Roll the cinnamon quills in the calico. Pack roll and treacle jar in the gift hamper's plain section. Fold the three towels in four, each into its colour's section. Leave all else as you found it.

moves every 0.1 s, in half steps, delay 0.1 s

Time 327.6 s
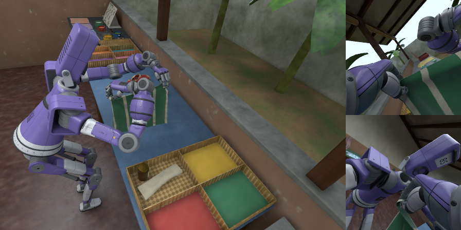C542 R431664457451587510415450515000t514543622i521556625m504555624r487552622e465684400 L502663493534583455450556566000t515460624i521447626m504449624r488453622e416675547

R491556495497478482500e501510510 L498550496508496507500
R493554496497482482500 L499548497506496506500
R495552497497484485500 L500548500507496504500
R495548504498484487500 L499544506507498504500
R494546515499486490500 L495544516506496506500
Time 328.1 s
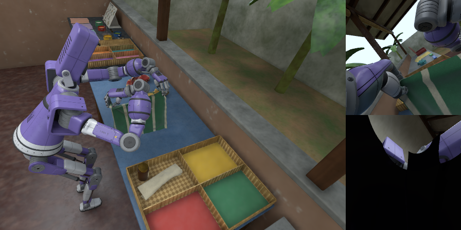C542 R430677456462593501407462503000t514543622i521555624m504555624r487552622e465686402 L502674492532586461446550568000t515460624i521447626m504449624r488453622e415680548

R491544527501488491500 L492542525506496506500
R489542535502490492500 L489542535506496506500
R485542542500492493500 L487542541506496506500
R484540546500492493500 L487542546507496504500
R484538546501492494500 L487540546505498503500
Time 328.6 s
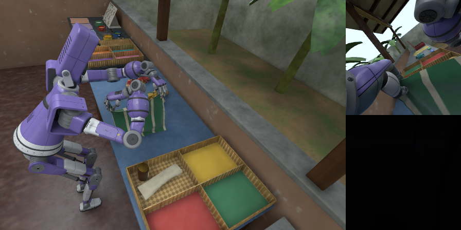C542 R427689464470595497405470494000t514543622i521555624m504555624r487552622e466692411 L499685500528590466442544568000t515460624i521447626m504449624r488453622e411685552

R483536545501492494500e503502534 L485538545504498505500e475510527
R484538544500494496500e505490524 L485538542504496505500
R485538542500494496500e502498529 L485536542506496506500
R482538543503494495500 L483538545506496506500
R480538546503494495500e497504540 L482538547504496505500
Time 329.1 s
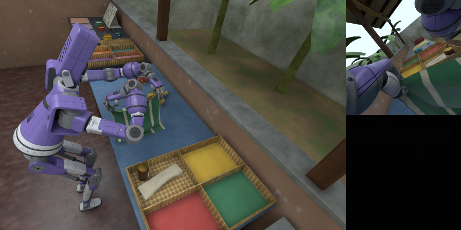C542 R423699476474597496404474487000t514543622i521555624m504555624r487552622e466693421 L495696512526592472438538568000t515460624i521447626m504449624r488453622e404689559

R478538550502494497500e500492539 L478540550504496505500
R478540554500494496500e496498546 L478540550506496506500
R479540552503494495500e490510550 L478538550506496506500
R477538551503494495500e487514550 L480536551504498505500m500503499
R478536550502494497500e486512547 L482536547504498505500
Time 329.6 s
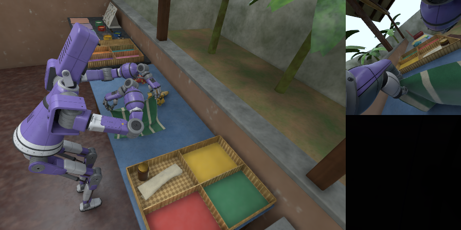C542 R417710490479598496404478481000t514543622i521555624m504555624r487552622e465694433 L489706526523595477434532568000t515460624i521447626m504449624r488453622e397692565

R479534548500496496500 L483534545504496505500
R480530542502496497500 L482532543505496503500
R482526538502496497500e492496533 L482528538505498503500
R486524531e498482527 L486522531502498504500
R488520528501498498500e497486521 L488520528502498504500
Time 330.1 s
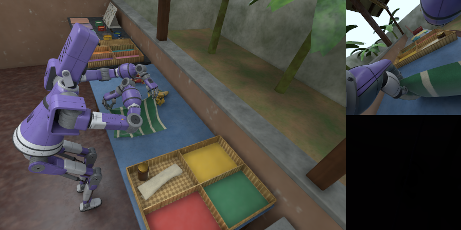C542 R412719502482598495405482477000t514543622i521555624m504555624r487552622e461695446 L484715538520596481431527567000t515460624i521447626m504450624r488453622e389695569

R492512518501498498500 L493514519
R493508512 L495510513
hold
hold
hold
